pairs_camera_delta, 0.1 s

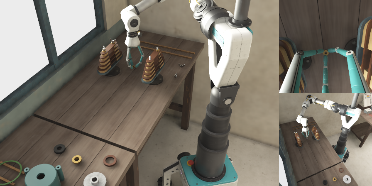R -36 -162 1799, 2 78 63, 47 55 -69, 19, tips 0 -14 199, 14 8 199, -14 8 199. Base. Camera 1051, -3 -78 -63

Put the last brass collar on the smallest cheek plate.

position x=-1 y=-2 z=-2 rotation rx=-0.1 ry=+0.1 rz=-0.1 grip=-15 thumb thumb_x=+0 thumb_y=+3 thumb_z=-1 index index_x=-5 index_y=-3 index_z=-1 middle middle_x=+5 middle_y=-3 middle_z=-1
